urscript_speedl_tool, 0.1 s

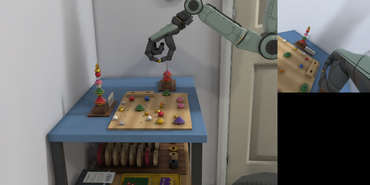R 73 247 1249, -7 100 0, -98 -7 16, 1, tips 22 41 129, 25 68 131, 8 53 81, -13 50 72. Base. Camera 1155, -1 29 96, 100 4 0

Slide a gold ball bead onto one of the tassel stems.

speedl(in_tool([-0.194, -0.011, -0.105, 0.01, -0.01, 0.42]), a=5)
rq_move(254)
set_thumb([-0.009, -0.001, 0.001])
set_index([0.000, 0.000, 0.000])
set_middle([0.000, 0.000, -0.011])
set_ring([0.000, 0.010, -0.011])
set_base([0.000, 0.000, 0.00])
